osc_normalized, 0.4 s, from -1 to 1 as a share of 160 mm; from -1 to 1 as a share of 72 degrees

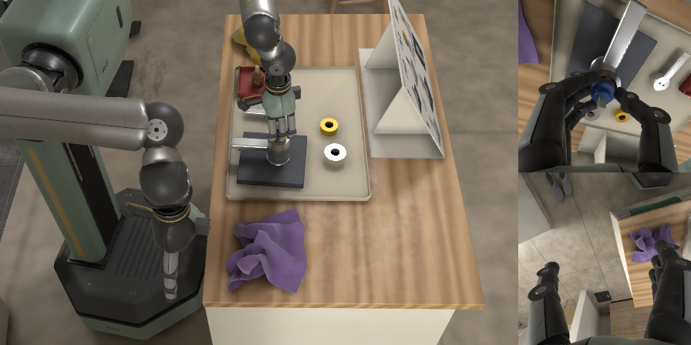R 452 -497 314, 0 0 -100, 0 100 0, 126, tips 0 -75 145, 23 74 147, 0 74 147, -23 74 147. L 529 -15 133, 0 1 -100, -44 90 1, 29, tips 0 22 144, 23 -15 145, 0 -25 147, -23 -15 145. Base. Camera 724 -1008 1301, -14 58 -80, 98 21 -2

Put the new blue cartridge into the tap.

[-0.002, -0.001, 0.001, 0.000, 0.000, 0.000, -1.00, 0.000, 0.000, 0.000, 0.000, 0.000, 0.000, 0.000, 0.000, 0.000, 0.000, 0.000, 0.000, -0.001, 0.002, -0.055, 0.000, 0.000, 0.000, 0.77, 0.000, 0.000, 0.000, 0.000, 0.000, 0.000, 0.000, 0.000, 0.000, 0.000, 0.000, 0.000, 0.000, 0.000, 0.000]
